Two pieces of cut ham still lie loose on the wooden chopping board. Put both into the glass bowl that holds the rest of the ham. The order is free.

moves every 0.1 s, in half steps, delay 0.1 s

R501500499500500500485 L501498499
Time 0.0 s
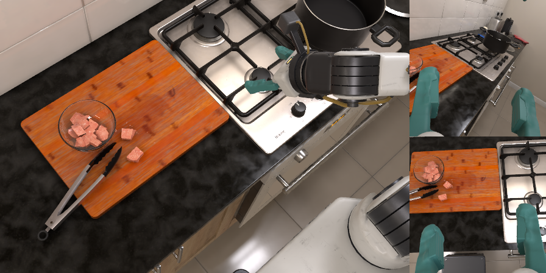C563 R543667366455573551563485576072e645638342 L473694278537507593593491464072e491621219

R496512499
R484530499
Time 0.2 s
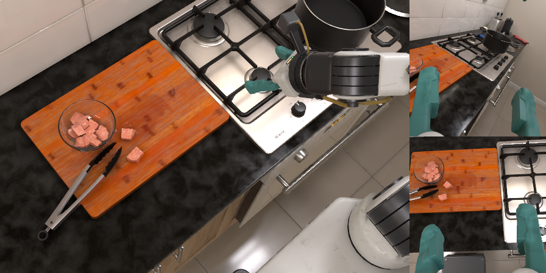C563 R543668366455573551563485576072e644638342 L473694278537507593593491464072e491621219

R469554497497498500500
R456578496496498501500
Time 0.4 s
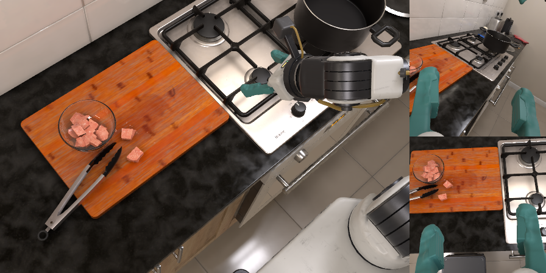C563 R540673366455574550563486576064e641636344 L473694277537507593593491464072e491621219

R450592496496498501500
R448596493496496501500
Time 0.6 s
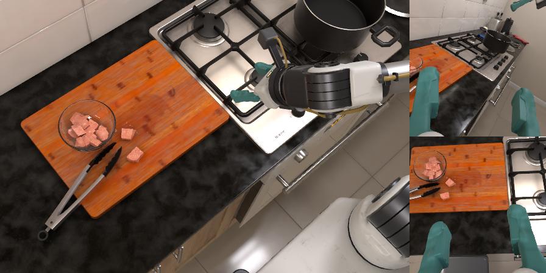C563 R535682366455575549563487577057e636634348 L473694278537507593593491464072e491621219

R448598493494496500500
R448598493493496501500
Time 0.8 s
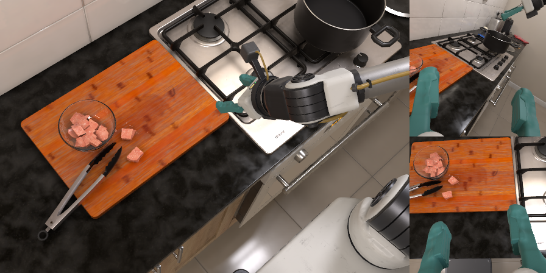C563 R528695366454576547561489578057e628633352 L473694278537507593593491464072e491621219

R449596495494496503500
R448596493494496503500
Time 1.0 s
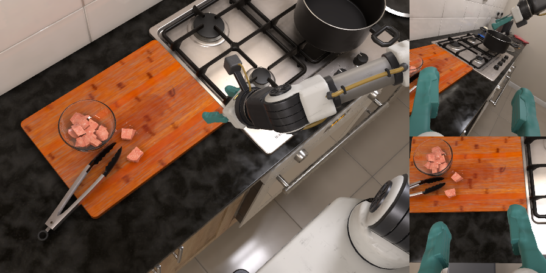C563 R523703365453576545561491579057e620635357 L473694278537507593593491464072e491621219

R448596493496498501500
R448598493494498500500e422570547
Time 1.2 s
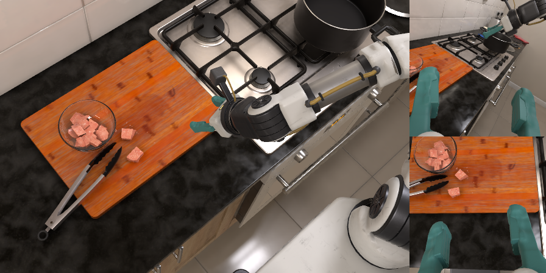C563 R516715365453577543560492580057e611640362 L473694278537507593593491464072e491621219

R448598493493496501500
R450596493
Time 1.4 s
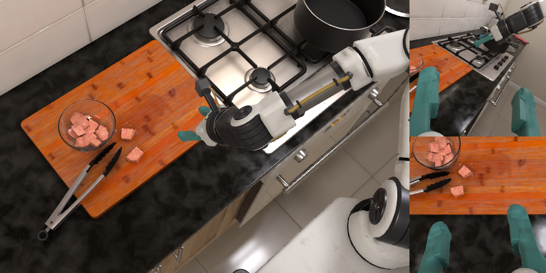C563 R511725364452578540559494581057e604648367 L473694278537507593593491464072e491621219

R449598495496496501500
R448596493494496500500
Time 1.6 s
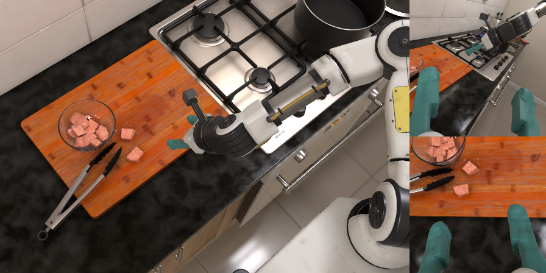C563 R507732364452578539558495581057e597655369 L473694278537507593593491464072e491621219

R445596496493496501500
R442592499494498503500
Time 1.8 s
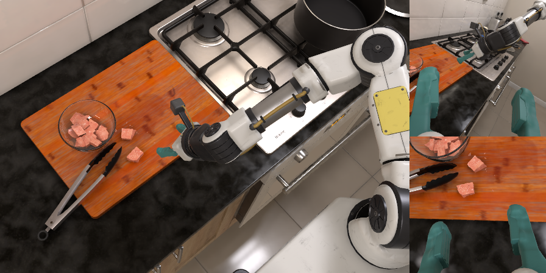C563 R499745364451579536557498582057e590663369 L473694278537507593593491464072e491621219

R439590502496498501500
R436582505496498501500
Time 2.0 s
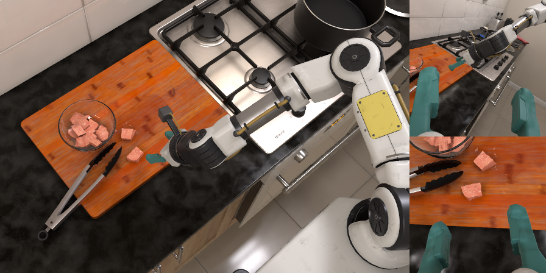C563 R493754364451580535557499582057e583670369 L473694278537507593593491464072e491621219

R443566506
R455548506
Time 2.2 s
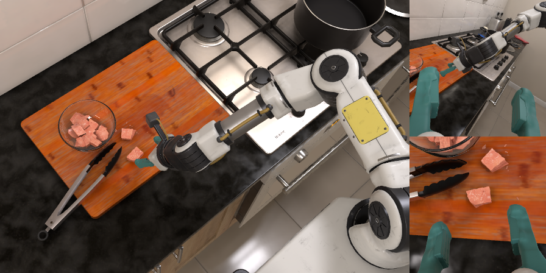C563 R488759365451580534556500583057e577676367 L473694278537507593593491464072e491621219

R473526504
hold
